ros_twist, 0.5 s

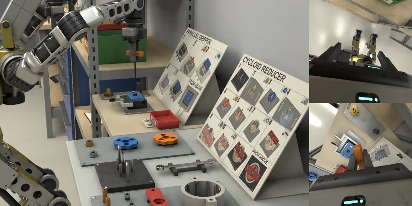R 470 -264 171, 0 0 -100, 73 68 0, 17. L 255 114 224, 0 0 -100, 0 -100 0, 110. Base. Camera -194 -2085 584, 36 89 -29, 92 -38 -1

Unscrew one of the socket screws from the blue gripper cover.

right_twist: {linear: {x: -0.016, y: -0.027, z: -0.004}, angular: {x: 0.00, y: 0.00, z: -0.75}}
right_gripper: {position: 0.000}
left_twist: {linear: {x: 0.000, y: 0.000, z: 0.000}, angular: {x: 0.00, y: 0.00, z: 0.00}}
left_gripper: {position: 0.110}
cmd_vel: {linear: {x: 0.000, y: 0.000}, angular: {z: 0.000}}
